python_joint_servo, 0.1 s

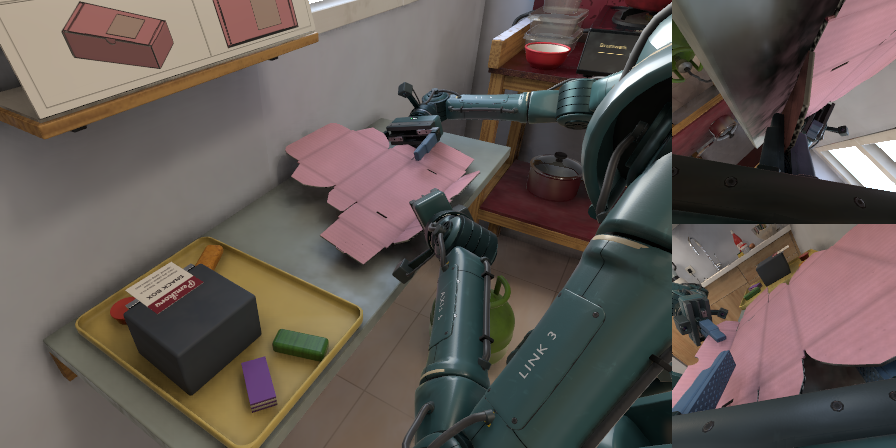R joints 49 27 -48 52 -49 81 -80, 537 -94 56, -12 98 -17, 96 7 -27, 108. L joints 10 48 -53 134 7 -36 149, 371 45 39, 63 -66 -42, 58 4 81, 3. Torso joints 327. Base. Camera 68 621 475, 54 -61 -58, -76 -65 -2
right.servo_j([0.851, 0.472, -0.839, 0.914, -0.851, 1.419, -1.405])
right.gripper.move(0.108)
left.servo_j([0.179, 0.833, -0.917, 2.331, 0.125, -0.624, 2.592])
left.gripper.move(0.003)
torso.move(0.327)
base.move(0.000, 0.000, 0.000)

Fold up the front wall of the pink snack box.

left.servo_j([0.194, 0.838, -0.921, 2.332, 0.159, -0.634, 2.596])
left.gripper.move(0.000)
